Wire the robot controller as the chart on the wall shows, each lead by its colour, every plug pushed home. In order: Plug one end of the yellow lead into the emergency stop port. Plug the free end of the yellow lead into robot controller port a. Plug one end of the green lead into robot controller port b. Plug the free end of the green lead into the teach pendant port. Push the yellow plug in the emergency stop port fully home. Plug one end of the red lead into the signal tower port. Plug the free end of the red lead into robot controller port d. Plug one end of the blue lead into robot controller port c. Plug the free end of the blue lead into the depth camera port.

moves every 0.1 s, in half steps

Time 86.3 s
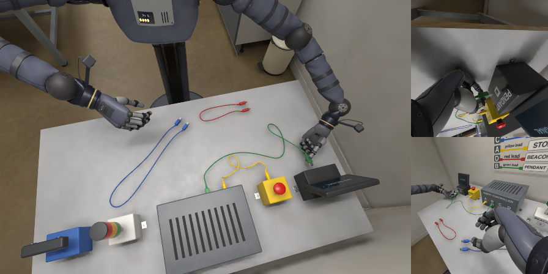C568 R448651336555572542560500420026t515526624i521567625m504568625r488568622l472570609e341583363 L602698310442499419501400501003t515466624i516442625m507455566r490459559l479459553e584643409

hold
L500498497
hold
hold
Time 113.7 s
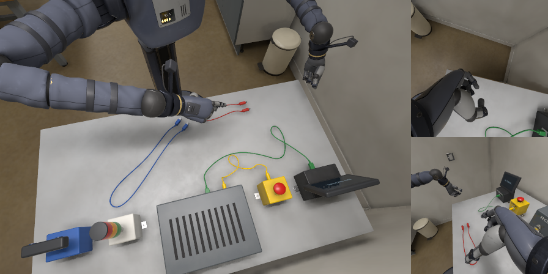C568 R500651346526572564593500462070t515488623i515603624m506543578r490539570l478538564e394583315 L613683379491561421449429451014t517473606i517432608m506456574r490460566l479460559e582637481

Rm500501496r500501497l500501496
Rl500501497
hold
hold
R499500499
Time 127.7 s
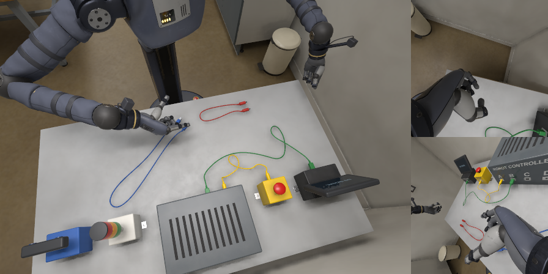C568 R474660339560533573560541432071t515488623i515604624m506544574r490540567l479539560e354634348 L613683379491561421449429451014t517473606i517432608m506456574r490460566l479460559e582637481

R530520515493502507500t500512501i500493501
R562538531485506513500t500517500i500488501e549566483
R580540538476508516500t500515498i500488501e573596487
R584538539474510519500t500511493i500494499
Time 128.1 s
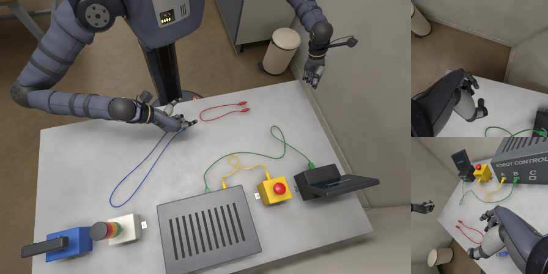C568 R484667344559545567555539426050t515503623i515591626m506544574r490540567l479539560e363646345 L613683379491561421449429451014t517473606i517432608m506456574r490460566l479460559e582637481

R587540542471510519500t501512485i500493490
R589542543471512519500t501510486i500491486
R590542542471512519500t501511489i501490483
R589542540472510521500t501510496i501490490
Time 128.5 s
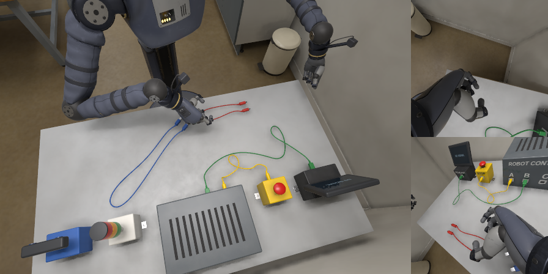C568 R503677353556565552544530415030t516516608i515580612m506544574r490540567l479539560e389668347 L613683379491561421449429451014t517473606i517432608m506456574r490460566l479460559e582637481

R586544540474510519500i502490495
R583546543472510518500i501490499
R582550545471510519500t500501500i501495500
R580552543472510521500i500497500e617520537
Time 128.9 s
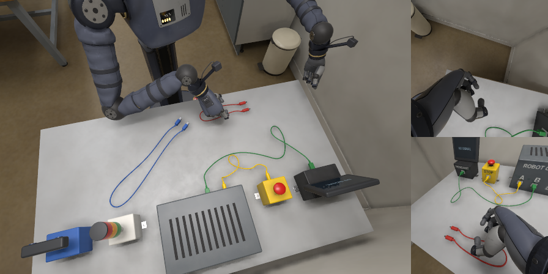C568 R521688361548581534535518408017t517524607i517569608m506544574r490540567l479539560e416678354 L613683379491561421449429451014t517473606i517432608m506456574r490460566l479460559e582637481

R576554539471512519500e608510534
R569554535471510519500e599504539
R557550530476508516500t500502499i501496499m500500499r500500499l500500499e577500538
R544544523483506512500i500499500m500499500e556496531
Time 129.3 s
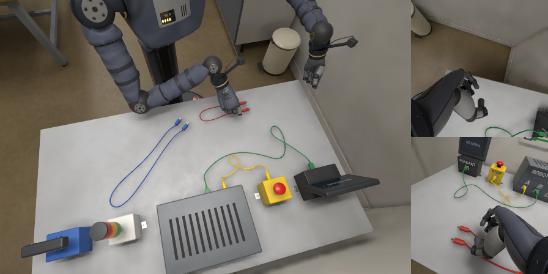C568 R535699368538591513526503404016t517524607i517567608m506544574r490540566l479539560e437679362 L613683379491561421449429451014t517473606i517432608m506456574r490460566l479460559e582637481

R524526512t500503499i500497499m500500499
R507508504t500501500i499502500m500500501
hold
hold
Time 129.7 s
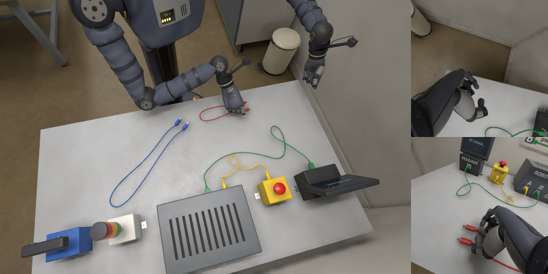C568 R539703370536593510525500403014t517527606i517567607m506543574r490540566l478539559e440679364 L613683379491561421449429451014t517473606i517432608m506456574r490460566l479460559e582637481

R511508497513496504500
R522516494523490508500t500502499i500497499m500500499
R527520492524490506500t500501500i500498500m500500499
R521522495518492504500t500503499i500497499
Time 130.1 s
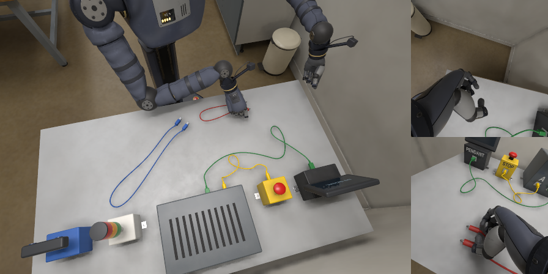C568 R542706369532592523529513405012t517527606i517566607m506543574r490540566l478539559e443678363 L613683379491561421449429451014t517473606i517432608m506456574r490460566l479460559e582637481

R514522500t500499501i500501501
R509522503t500502500i500498500
R503514503500500500500t501499501i500500501m500500501
hold
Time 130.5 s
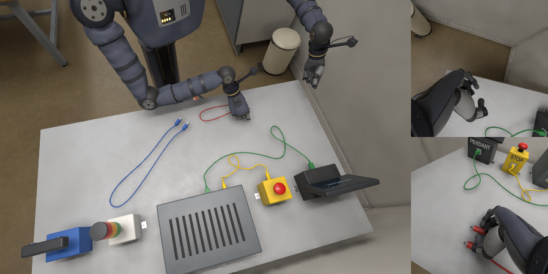C568 R544710370530591527531518407011t517529606i517565607m506543574r490540566l478539559e444677364 L613683379491561421449429451014t517473606i517432608m506456574r490460566l479460559e582637481

R500504500i500501500
Rt500499501
hold
hold
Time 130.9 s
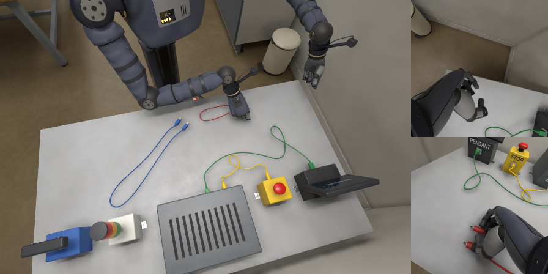C568 R544710369530591527531518407012t518528606i518566607m506543574r490540566l478539559e444677364 L613683379491561421449429451014t517473606i517432608m506456574r490460566l479460559e582637481

Rt499499500
Rt499500500
Rt499505500i500496501
hold
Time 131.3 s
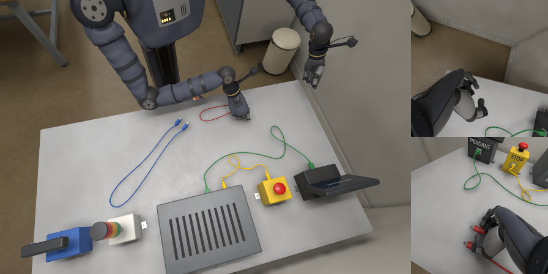C568 R545710369530591527531518407011t518529606i518565607m506543574r490540566l478539559e444677364 L613683379491561421449429451014t517473606i517432608m506456574r490460566l479460559e582637481

Ri501495500
Ri501495500
Rt500502500i501495500
Ri500495500
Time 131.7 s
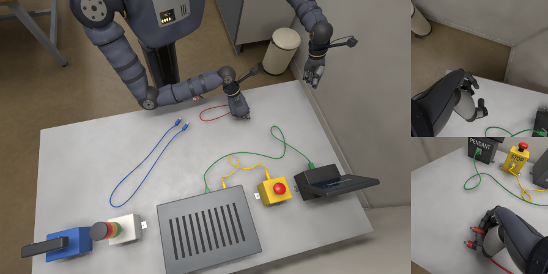C568 R545710369530591528531518407003t518533606i519559608m506543574r490540566l478539559e444677364 L613683379491561421449429451014t517473606i517432608m506456574r490460566l479460559e582637481

Ri500497500
Rt500500499i500498499m500500499
Rt500502498i501497498m500500497r500500497l501500497
hold
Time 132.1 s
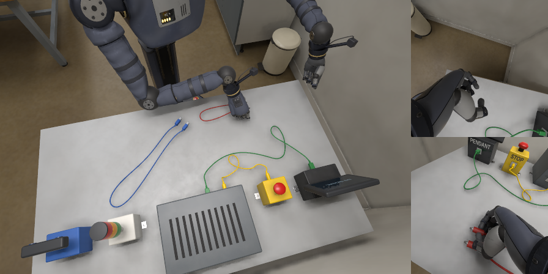C568 R545710369530591527531518407002t518533606i519557608m506543573r490540565l479539559e444677364 L613683379491561421449429451014t517473606i517432608m506456574r490460566l479460559e582637481

Rt500504498i501496498m500500497r500500497
Rt499503499m500500497r500500497l500500498
Rm500500497l500500498
Rm500500497r500500497l500500498
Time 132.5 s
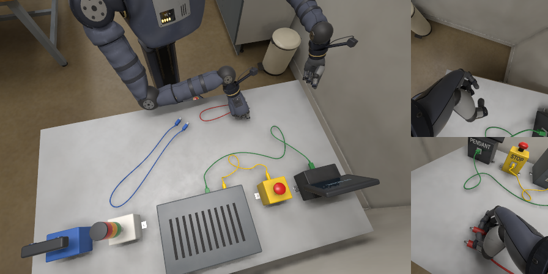C568 R544710370530591527531518407002t518534606i519557608m506543569r491540561l479539555e444677364 L613683379491561421449429451014t517473606i517432608m506456574r490460566l479460559e582637481

Rm500500497r500501498l500501498
Rm500500497
R501500493496500499500
R504500482487500496500m500501498r499501499l500501499
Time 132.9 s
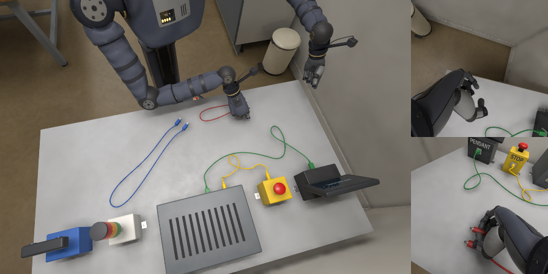C568 R545710369531592526531517406002t518534606i519557608m506543566r491540559l479540553e444677364 L613683379491561421449429451014t517473606i517432608m506456574r490460566l479460559e582637481

R506500476481500493500
R507502479477500492500r499501499e497498489
R504500487481500493500r500501499e498498490
R503500494490500496500
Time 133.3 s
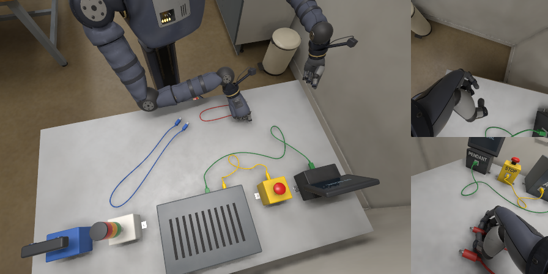C568 R546710365535593513532502405002t518534606i519557608m506544565r490542558l478541553e443677362 L613683379491561421449429451014t517473606i517432608m506456574r490460566l479460559e582637481

hold
Rt500502499i500497499m500500501
Rt500501499m500500502r500500501l500500501
Rr500500502
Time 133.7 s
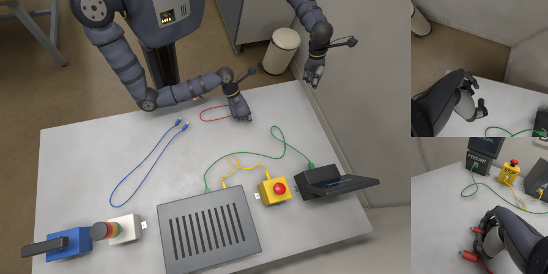C568 R546710364536593512532500405002t518534606i519557608m506544565r490542558l478541553e443677362 L613683379491561421449429451014t517473606i517432608m506456574r490460566l479460559e582637481

Ri500499499m500500501r500500501
Rt500499500i501500500m500500499r500500499l500500499
Rt500498500i500502500
Rt500497500i500503500
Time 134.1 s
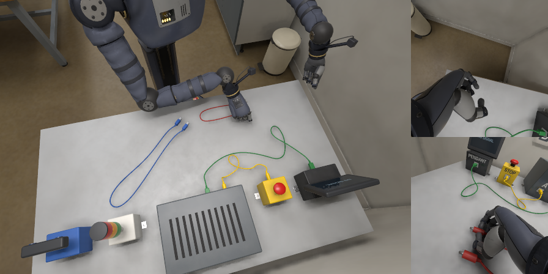C568 R546710364536593512532500405004t518533606i519558608m506544566r490542558l478541553e443677362 L613683379491561421449429451014t517473606i517432608m506456574r490460566l479460559e582637481

Rt500496501i499504500m500500499
Rt499494501i499507500m500500502r500500502l500500502
Rt500496500m500499505r500498503
Rm500499507r500499506l501498503
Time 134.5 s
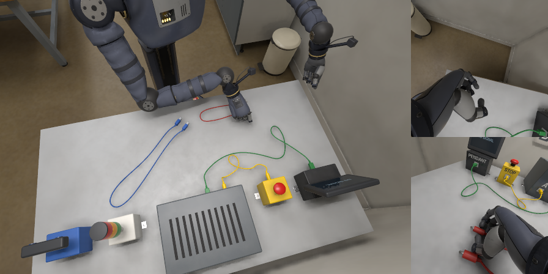C568 R546710364536593512532500405013t517527607i518565608m506544567r490541559l478541554e443677362 L613683379491561421449429451014t517473606i517432608m506456574r490460566l479460559e582637481

Rm500500506l501499503
Rm500500504r500500504l500500503
R500502500l500500503
R501504499r500500502
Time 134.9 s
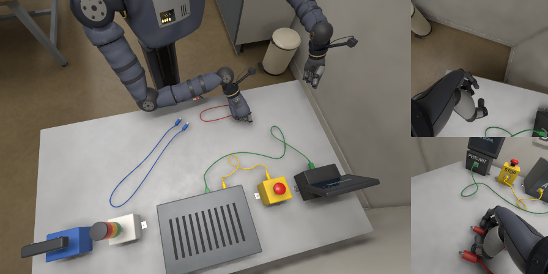C568 R546710364536593512532500405013t518527606i518566608m506543574r490540565l478540557e443677362 L613683379491561421449429451014t517473606i517432608m506456574r490460566l479460559e582637481

R501506499m500500501
R499504499l501500501
R499504499i499501500
Rt499501500l500499501
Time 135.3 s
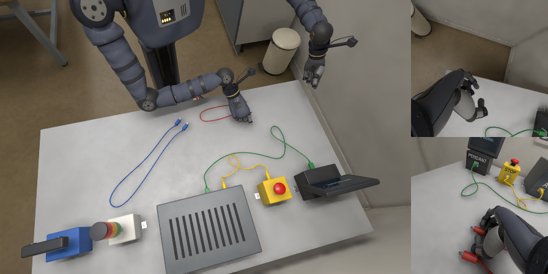C568 R546711364536593512532500405013t518527606i518566608m506543574r490540566l479540559e443677362 L613683379491561421449429451014t517473606i517432608m506456574r490460566l479460559e582637481

hold
hold
Rt499500501
hold
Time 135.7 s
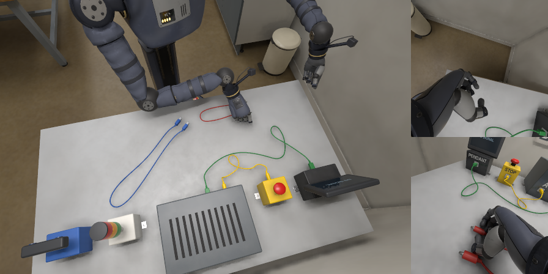C568 R546711364536593512532500405012t518528606i517566607m506543574r490540566l478539560e443677362 L613683379491561421449429451014t517473606i517432608m506456574r490460566l479460559e582637481

hold
hold
Rt499505500i500496500
Rt500505500
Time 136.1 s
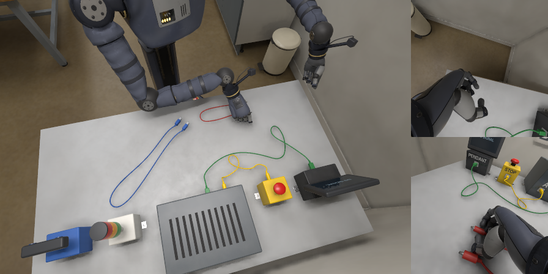C568 R546711364536593512532500405012t518528606i517566608m506543574r490540566l478539560e443677362 L613683379491561421449429451014t517473606i517432608m506456574r490460566l479460559e582637481

Ri501495500
Ri501495500
Ri501495500
Rt499501500i500495500
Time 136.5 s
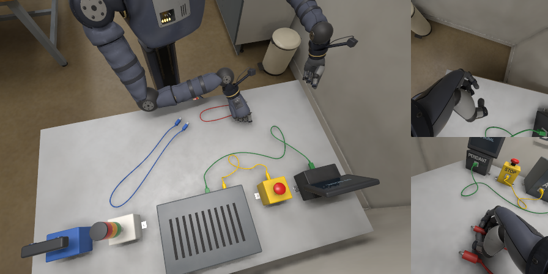C568 R546711364536593512532500405004t518533606i519560608m506543574r490540566l478539560e443677362 L613683379491561421449429451014t517473606i517432608m506456574r490460566l479460559e582637481

Ri499500500
Rt500503498i500496498m500500498r500500499l501501499
R499500501t501508496i502493496m500500497r500500497l501501497
R499484499t501510495i502489494m500500497
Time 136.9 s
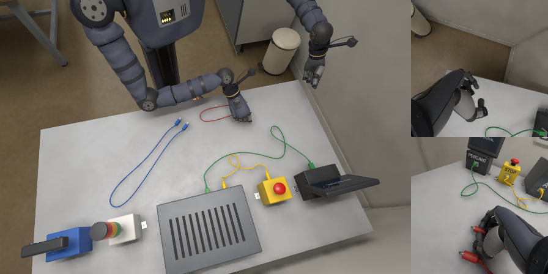C568 R546711364536593512531500405002t518534605i518558607m506543573r490540565l479539559e443677362 L613683379491561421449429451014t517473606i517432608m506456574r490460566l479460559e582637481

R500462500t501507497i502492496m500500497r500500497l501500497
R501440499t501505499i501494498m500500497r500500497l501500498
R503438497i501495499m500500497l500500498
R501460496t500504498i500495498m500500497r500500497l500500498e511490488
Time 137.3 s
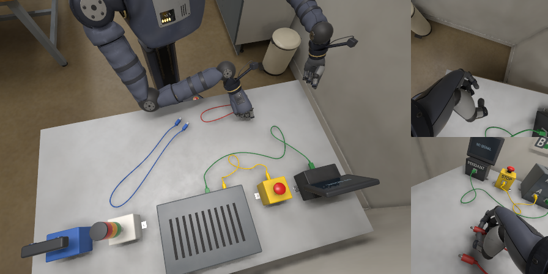C568 R547700364536593512532500405002t518534606i519558608m506544569r490540561l479540555e445676361 L613683379491561421449429451014t517473606i517432608m506456574r490460566l479460559e582637481

Rm500500497l500500498
Rm500500497r500501497l500501498
hold
Rm500500497r500501498l500501498
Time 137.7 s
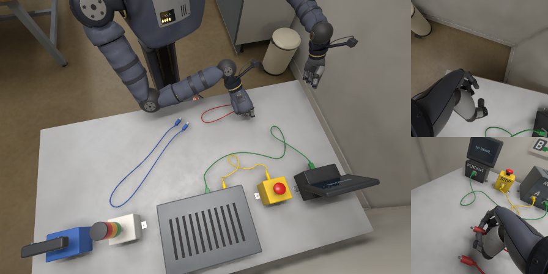C568 R547699363536593512532500405002t518534606i518558608m507544565r490541558l479540553e446675360 L613683379491561421449429451014t517473606i517432608m506456574r490460566l479460559e582637481

hold
Rm500501498r499501498
R491496495500502500500 L493500493499502499500
R461486477504508498500 L470502477497510494500
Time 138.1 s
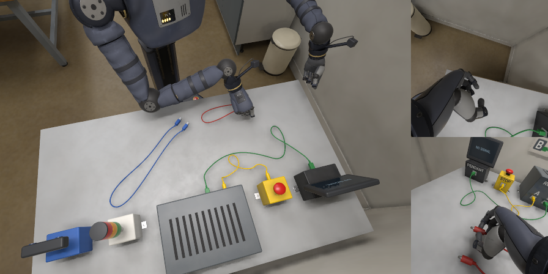C568 R546698363536593512531500405002t518534606i518558608m507544563r490542556l478541551e445675360 L613683379491561421449429451014t517473606i517432608m506456574r490460566l479460559e582637481

R432478458510516496500 L452504463496518490500
R421478447513526493500m500501500r500501499l500501499e435512485 L448502459494526489500
R418480444514532491500t501506497i502493496e436510489 L454498462493530485500
R415484441515534493500t501507497i502492496e430510492 L458500466491532483500
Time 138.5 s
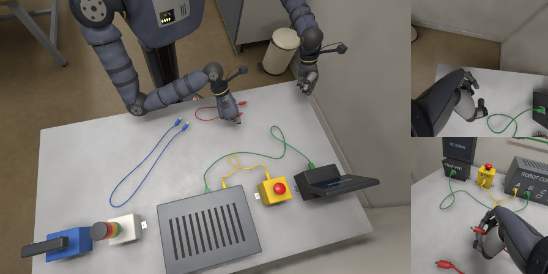C568 R531694353542590513515507401002t518534606i519558608m507545563r490542556l478542551e432678357 L602683371482559421436432464014t517473606i517432608m506456574r490460566l479460559e581641479

R411486440515532493500t501508496i502491495e425510495 L460500467490534485500
R408488440515532493500t501510495i501490494e421506499 L460500467491534486500
R405492440515532493500t501511494i501489493e419502501 L459500464493532485500
R402494437515530493500e417496501 L459500464491532483500
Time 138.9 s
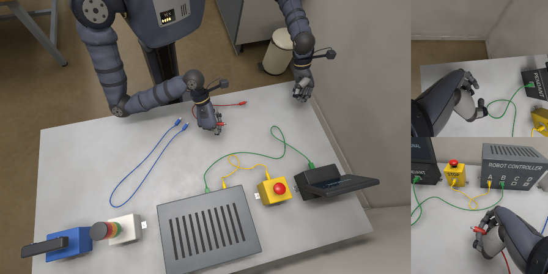C568 R512691340551585512492519402002t518534606i518557607m507545563r490543555l478542550e415679356 L593683363469557424422439486014t517473606i517432608m506456574r490460566l479460559e580644477

R402494437515528493500t501511495e414492501 L461498466491532483500
R402496437514528494500t501508496i502491495e415488502 L462500464493532485500
R405500437513528493500t501504498i501495497r500501500e420486506 L462502464491532486500
R406500439513528493500t501504499i501495498e422482509 L461502466490532485500
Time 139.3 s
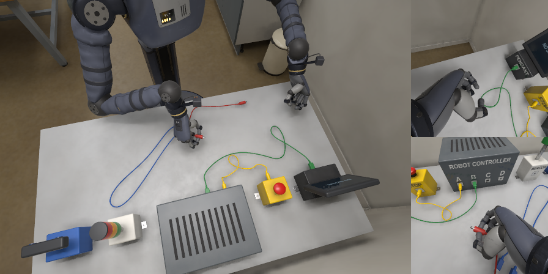C568 R491690326558581510473530409002t518534606i519557607m507545563r490543555l478542550e397677357 L585683356458556429415449510014t517473606i517432608m506456574r490460566l479460559e580647473

R409500441514528494500e428478509 L461500466491532483500
R411502440514528494500e432476510 L461496463493532485500
R411504437514530494500e438476513 L459496461493532485500
R409506436514530494500e442476514 L461498463491532483500
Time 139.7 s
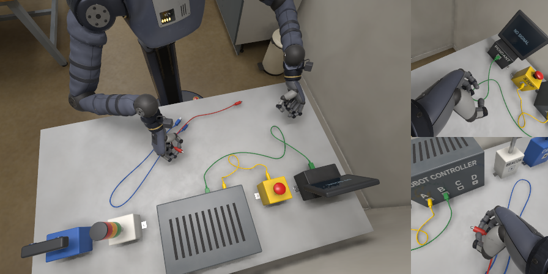C568 R472690313564577505457541420003t518534606i519558608m507545563r490543556l478542550e382672359 L576683348448558437415460533014t517473606i517432608m506456574r490460566l479460559e579649468

R408508434513530493500e445476514 L461500463490532485500
R408508434513530493500 L459500464491532486500
R408506434514530494500 L458502463493532485500
R412508433515532493500 L459504461491532483500
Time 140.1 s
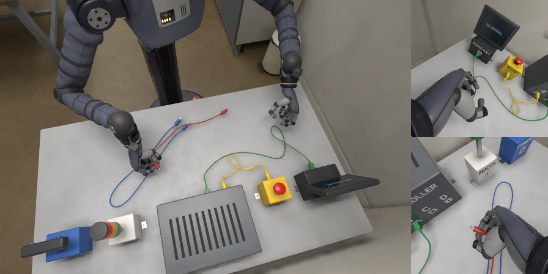C568 R452692299568573498443552436003t518534606i519558608m507545563r490543556l478542550e372667362 L567683340441561447421473556014t517473606i517432608m506456574r490460566l479460559e579651461

R419512431515534493500 L461506463493532485500
R426514433517534491500 L459506464493532485500
R435514435517534491500i501495497e502494486 L459506464490532485500
R445516439515534493500 L459508464490532485500
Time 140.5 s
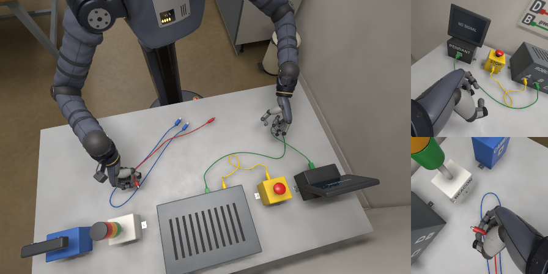C568 R436694284572569490434563459003t518534606i519558608m507545563r490543556l478542550e371666361 L558685333437565457435485574014t517473606i517432608m506456574r490460566l479460559e579652452

R455516440515534493500 L459508464493532485500
R466518443515534493500t500505497 L459512464493532485500
R476520447514528494500 L458514463493532485500
R489520456508516497500 L451522459493526487500
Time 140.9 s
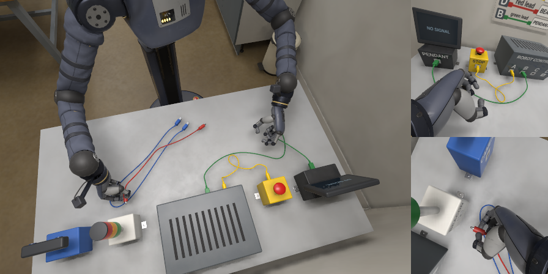C568 R428698271572567481431570482003t518534606i519557608m507545563r490543556l478542550e376666355 L549688325436570469454496589014t517473606i517432608m506456574r490460566l479460559e578652442

R496516469501508499500 L452522460494518492500
R498508484 L471514478
L491502495
hold
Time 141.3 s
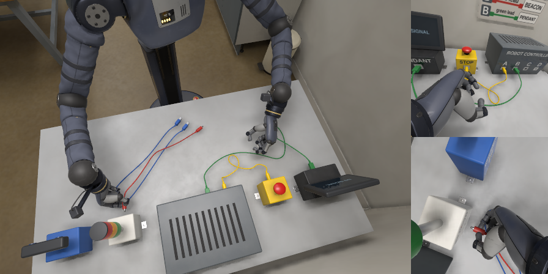C568 R428700266572566479431571485003t518534606i519558608m507545563r490543556l478542550e378666353 L542691320436572473461500592014t517473606i517432608m506456574r490460566l479460559e575654436

Rt500504498 L500500503500500500500
hold
L500500500
hold
